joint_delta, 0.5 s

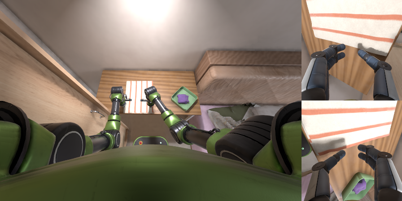R joints -30 10 73 7 -96 31, 491 -1 876, 43 -1 -90, 90 -1 43, 30, tips 0 -24 145, 12 23 147, -12 23 147. L joints 3 2 83 -1 -100 -4, 495 242 875, 42 0 -91, -91 1 -42, 30, tips 0 24 145, 12 -23 146, -12 -23 146. Torso joints 806. Base. Head 0 66. Camera 88 1 1789, 41 0 -91, 0 -100 0

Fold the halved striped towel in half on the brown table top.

R501502497500501499500t500500500i500500500m500501500 L500502497500500500500t500500500i500499500m500499501 B461501499 E500500
